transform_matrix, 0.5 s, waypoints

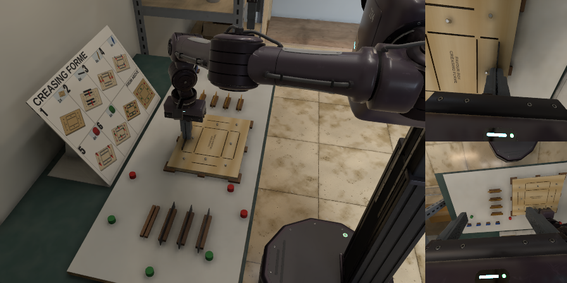R 393 -209 338, 0 0 -100, 0 100 0, 110. L 545 -3 44, 0 0 -100, 100 0 0, 1. Base. Camera 296 738 733, 16 -72 -68, -98 -22 0
right matrix: -1.000 0.000 -0.002 0.393 0.000 1.000 0.000 -0.209 0.002 0.000 -1.000 0.338; gripper: 0.110
left matrix: -0.003 1.000 0.001 0.545 1.000 0.003 -0.002 -0.003 -0.002 0.001 -1.000 0.044; gripper: 0.001
base: 0.000 0.000 0.000

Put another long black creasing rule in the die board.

right matrix: -1.000 0.000 -0.001 0.393 0.000 1.000 0.000 -0.209 0.001 0.000 -1.000 0.338
left matrix: 0.003 1.000 0.003 0.545 1.000 -0.003 -0.002 -0.003 -0.002 0.003 -1.000 0.043; gripper: 0.009
